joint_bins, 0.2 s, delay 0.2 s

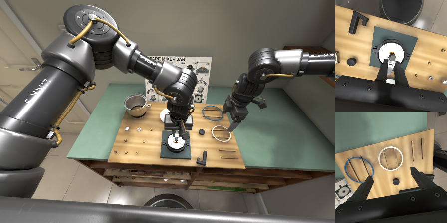R joints 108 36 -116 111 -71 9 72, 496 -266 145, 0 0 -100, -100 -1 0, 96. L joints 107 -7 -115 105 -60 10 22, 418 -23 118, 0 0 -100, -2 100 0, 17. Torso joints 808. Base. Camera 127 4 620, 65 3 -76, 5 -100 0

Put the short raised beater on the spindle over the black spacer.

128 128 128 128 128 128 128 223 125 127 126 126 129 126 127 0 128 128 128 128
